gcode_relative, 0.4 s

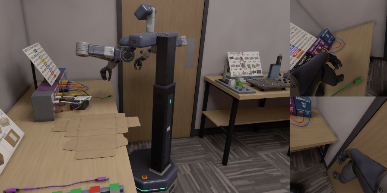R 377 -327 175, 2 21 -98, 100 -8 0, 29, tips 15 25 124, 24 69 125, 6 69 125, -10 40 66, -21 40 59. L 375 116 163, 8 -7 -99, -100 -4 -8, 23, tips 15 -28 124, 24 -66 125, 6 -66 126, -10 -41 66, -21 -39 59. Base. Camera -881 1400 667, 52 -78 -35, -83 -56 2

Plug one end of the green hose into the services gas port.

T1 G91 G1 X1.5 Y-0.9 Z-0.9 A0.1 B0.1 C0.0 S29.3
T2 G91 G1 X1.5 Y-0.9 Z-0.5 A0.1 B0.1 C0.0 S23.2
M100 (base) -16.4 1.9 1.3
